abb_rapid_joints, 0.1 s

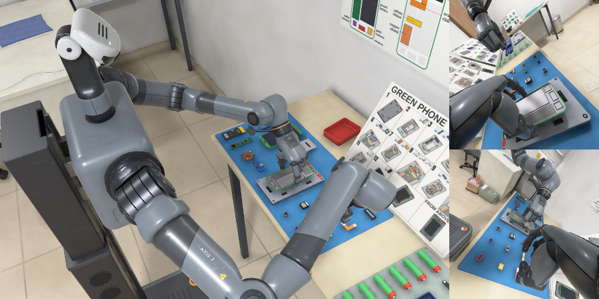R joints 22 63 -14 105 98 -81 -53, 522 -280 111, 0 1 -100, 15 99 1, 9, tips 17 28 107, 25 64 109, 6 44 75, -13 40 67. L joints 42 31 -50 102 65 -65 -20, 522 -49 41, 0 -1 -100, -16 99 -1, 43, tips 17 -6 124, 27 -86 125, 6 -45 63, -14 -42 57. Torso joints 682. Base. Camera 71 -787 981, 23 69 -69, 91 -41 -11
T_ROB_R: MoveAbsJ [21.8,63.0,-13.8,105.3,98.3,-81.3,-52.7], vmax, fine, tool0;
T_ROB_R: g_MoveTo 8.8;
T_ROB_R: Set_thumb [17.4,28.5,107.4];
T_ROB_R: Set_index [25.5,63.8,108.6];
T_ROB_R: Set_middle [5.6,43.8,74.9];
T_ROB_R: Set_ring [-13.1,40.3,66.9];
T_ROB_L: MoveAbsJ [42.5,30.9,-50.4,101.5,65.4,-64.7,-19.9], vmax, fine, tool0;
T_ROB_L: g_MoveTo 43.2;
T_ROB_L: Set_thumb [17.1,-6.0,123.9];
T_ROB_L: Set_index [27.1,-86.2,125.1];
T_ROB_L: Set_middle [5.6,-45.0,63.5];
T_ROB_L: Set_ring [-13.5,-42.5,56.5];
Set_torso [681.5];
Set_base [0.0,0.0,0.0];

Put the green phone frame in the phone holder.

T_ROB_R: MoveAbsJ [21.6,63.0,-13.7,105.4,98.3,-81.2,-52.7], vmax, fine, tool0;
T_ROB_R: g_MoveTo 8.9;
T_ROB_R: Set_thumb [17.5,28.3,107.4];
T_ROB_R: Set_index [25.4,63.9,108.7];
T_ROB_R: Set_middle [5.6,44.0,74.9];
T_ROB_R: Set_ring [-13.1,40.3,67.3];
T_ROB_L: MoveAbsJ [42.5,30.6,-50.5,101.4,65.2,-64.4,-19.8], vmax, fine, tool0;
T_ROB_L: g_MoveTo 28.3;
T_ROB_L: Set_thumb [19.1,-25.5,122.4];
T_ROB_L: Set_index [25.1,-66.7,123.6];
T_ROB_L: Set_middle [5.6,-45.1,63.5];
T_ROB_L: Set_ring [-13.3,-41.8,56.7];
